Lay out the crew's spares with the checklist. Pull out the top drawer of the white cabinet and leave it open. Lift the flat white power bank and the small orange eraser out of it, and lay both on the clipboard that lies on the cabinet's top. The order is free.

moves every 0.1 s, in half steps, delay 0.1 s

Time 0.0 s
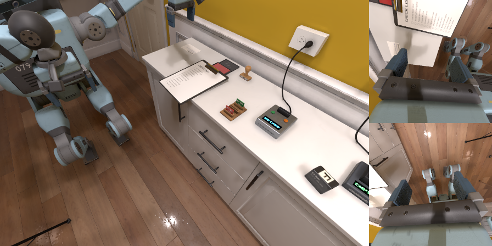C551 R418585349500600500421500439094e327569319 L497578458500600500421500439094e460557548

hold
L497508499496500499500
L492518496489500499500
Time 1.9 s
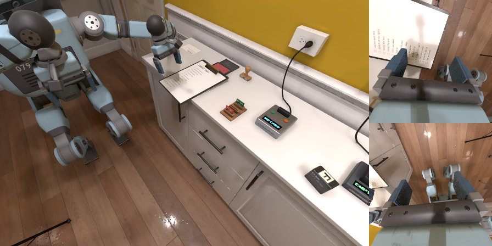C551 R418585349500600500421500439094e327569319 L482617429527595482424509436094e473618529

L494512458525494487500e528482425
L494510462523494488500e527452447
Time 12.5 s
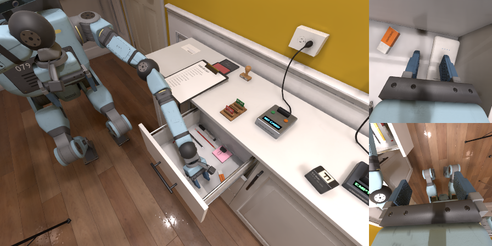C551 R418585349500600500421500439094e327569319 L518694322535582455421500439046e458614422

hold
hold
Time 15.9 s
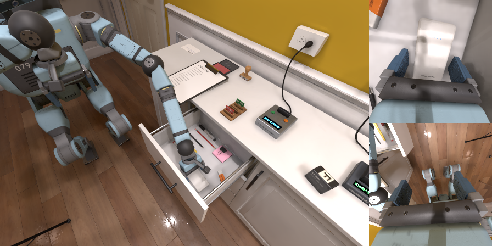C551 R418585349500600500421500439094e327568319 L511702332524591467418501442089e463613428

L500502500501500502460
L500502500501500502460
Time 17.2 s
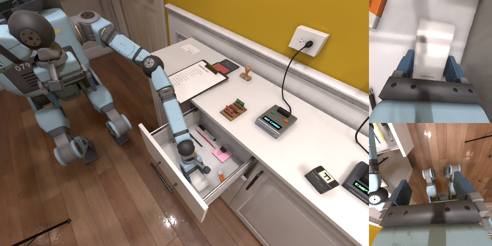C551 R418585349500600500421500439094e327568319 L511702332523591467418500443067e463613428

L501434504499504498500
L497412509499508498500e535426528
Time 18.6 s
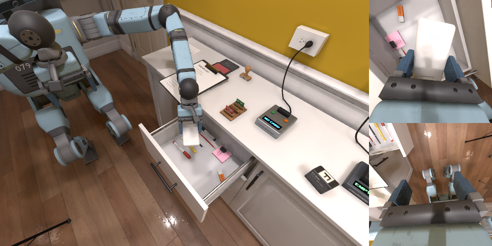C551 R418585349500600500421500439094e328569319 L505646362502592461400502499067e483577475

L498472587500536500500e506502587
L498472589502536499500e501506586
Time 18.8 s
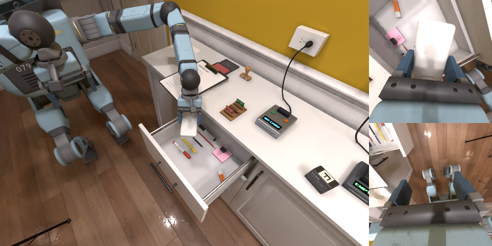C551 R419585349500600500421500439094e328569319 L504643372497593462401502513067e483577484

L496474590503536501500e498506581
L495476586503536501500e494508578
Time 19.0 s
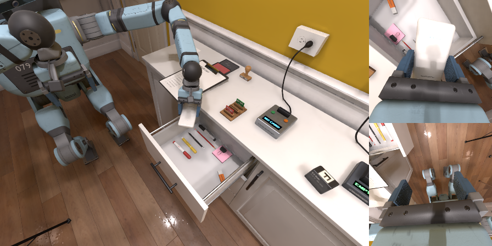C551 R418585349500600500421500439094e327568319 L504640381492593463403502526067e484577494

L494476589502536499500e492508577
L492478591502536499500e487510576
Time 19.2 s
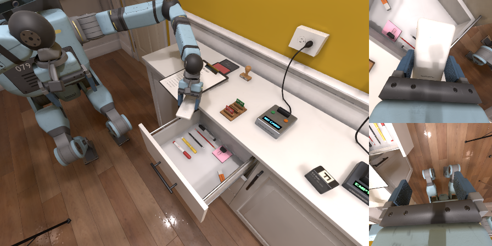C551 R418585349500600500421500439094e327568319 L503638391487593466408501539067e483578502

L496480594501536502500e485512575
L499484599503536501500
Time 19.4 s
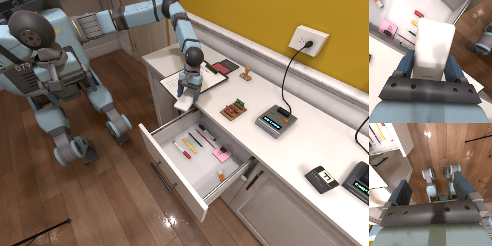C551 R418585349500600500421500439094e328569319 L502636401483593468414502551067e482579511

L503490604503534501500
L502500607503530501500
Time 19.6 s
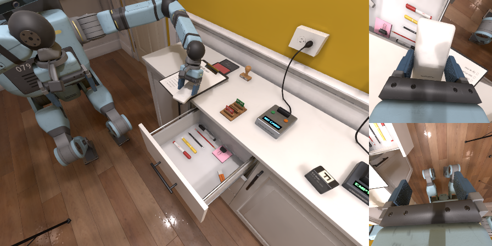C551 R419585349500600500421500439094e328569319 L502634411479593471421501562067e480581519

L506506606500526500500
L508512605500524500500
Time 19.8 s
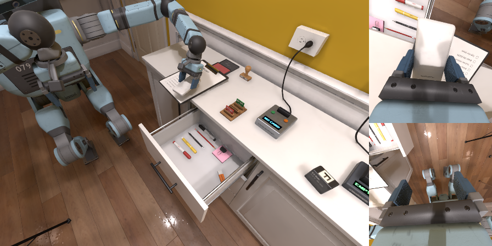C551 R418585349500600500421500439094e328569319 L502634423475594475429501570067e477584528

L508518599503520501500
L508522586503516501500
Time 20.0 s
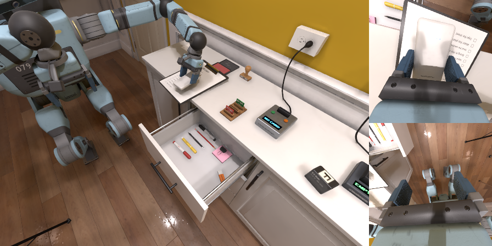C551 R418585349500600500421500439094e328569319 L503635434474594477436501577067e474587536

L507520565500512500500
L504514545500508500500
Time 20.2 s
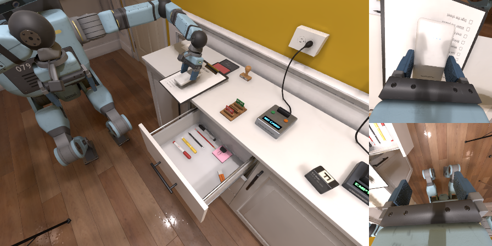C551 R418585349500600500421500439094e328569319 L504638444472594479441500580067e470590542

L501506523
hold
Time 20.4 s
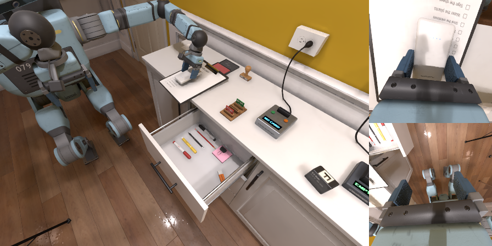C551 R418585350500600500421500439094e328569319 L504639449471594480443500582067e468591546

hold
hold
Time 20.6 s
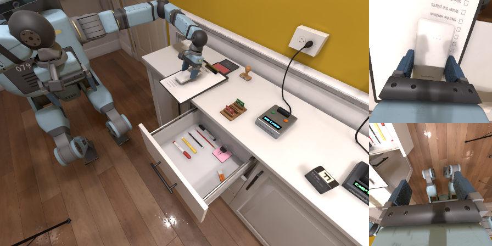C551 R418585349500600500421500439094e328569319 L504640450471594480443500582067e468592546

L500506500
L502514499
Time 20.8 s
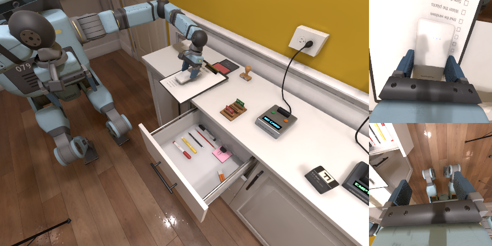C551 R418585349500600500421500439094e328569319 L504640450471594480443500582067e468591546

L501514497
L499510498
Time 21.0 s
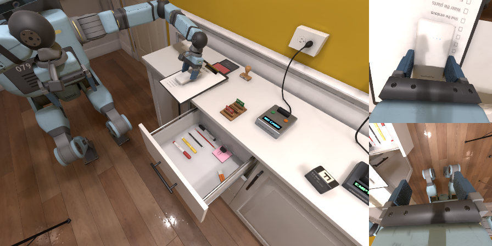C551 R418585349500600500421500439094e328569319 L504642450471594480443500582067e468592546

L499506498
L499502498500500500519
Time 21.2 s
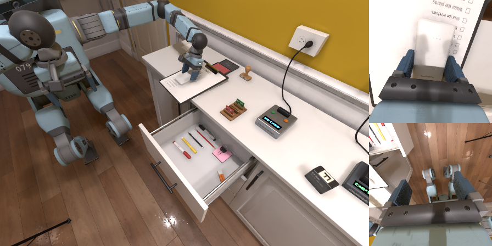C551 R418585349500600500421500439094e328569319 L504643449471594480443500582067e468592546

hold
hold
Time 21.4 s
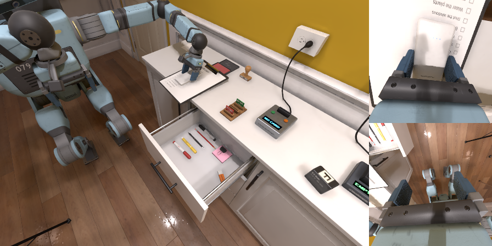C551 R418585349500600500421500439094e328569319 L504643449471594481443500582067e468591545

L500498500
hold
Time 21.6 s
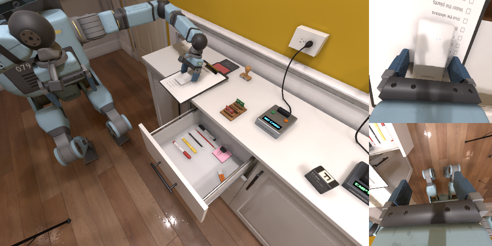C551 R418585349500600500421500439094e328569319 L504643449471594480443500582086e469591545

hold
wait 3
L499480498
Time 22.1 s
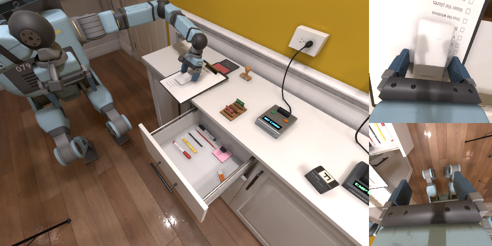C551 R418585349500600500421500439094e328569319 L504643449471594480443500582086e468591545

L500456494499502498500
L504442473501508489500
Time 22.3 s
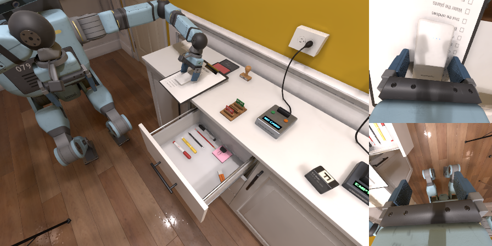C551 R418585349500600500421500439094e328569319 L504641449471594480443500582086e468591545

L509442451503512482500e521472461
L513458430503516476500e528464446
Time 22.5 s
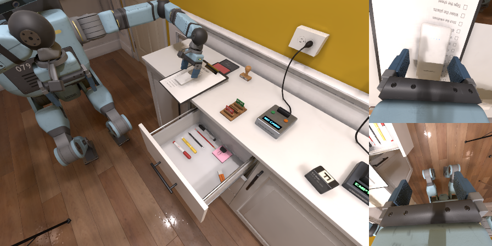C551 R418585350500600500421500439094e327569319 L505635447474595481446502584086e469590544

L517476418501520470500
L517486412502520468500
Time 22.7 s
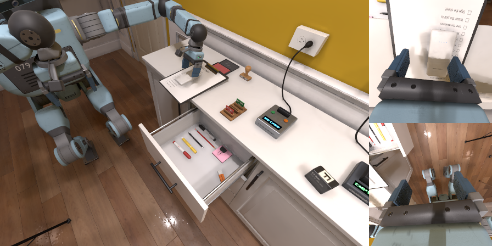C551 R418585349500600500421500439094e328568319 L506630439481597483451506587086e473586538

L516488410502520468500
L516490410502520468500e524468427
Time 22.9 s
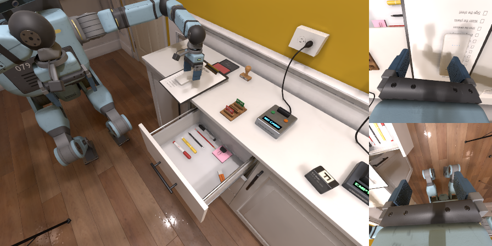C551 R418585350500600500421500439094e328568319 L508628430492599485459511591086e476583530

L517496412500520468500e520468426
L518502410500522468500
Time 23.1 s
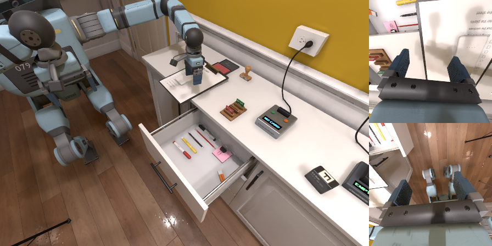C551 R418585349500600500421500439094e327568319 L510627420503599486468514594086e479580522

L520508409500522468500
L522512408502520468500
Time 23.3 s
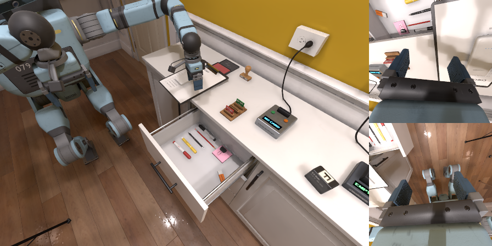C551 R418585349500600500421500439094e328569319 L512627410513598486478517596086e481577514

L524514408502520468500e509484415
L525516405500520468500e505486414
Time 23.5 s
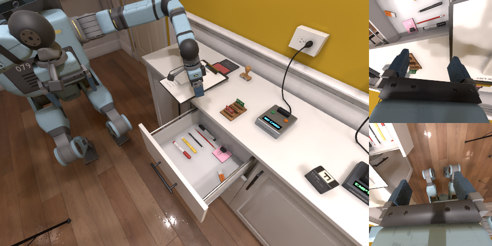C551 R418585349500600500421500439094e328569319 L514628400524596485487518597086e482575504

L527520404500520468500e502492413
L525522405502522468500e500498411
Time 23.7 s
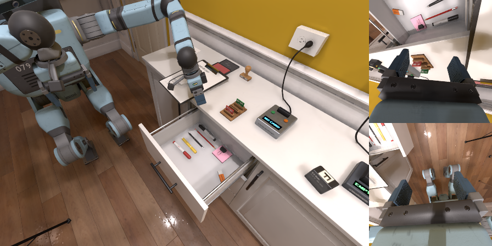C551 R418585349500600500421500439094e328569319 L517630389534593483497519598086e483573495

L523524404500522468500e496504413
L525532405500520468500e494512411
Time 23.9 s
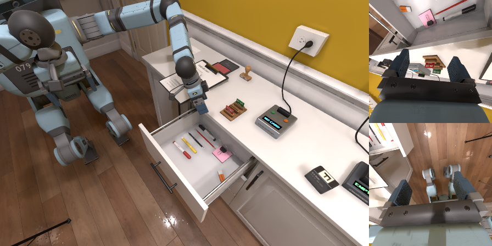C551 R418585349500600500421500439094e328569319 L520632379543588481507518598086e483573485

L530538406502520468500e490518408
L530548408500520468500e487526410
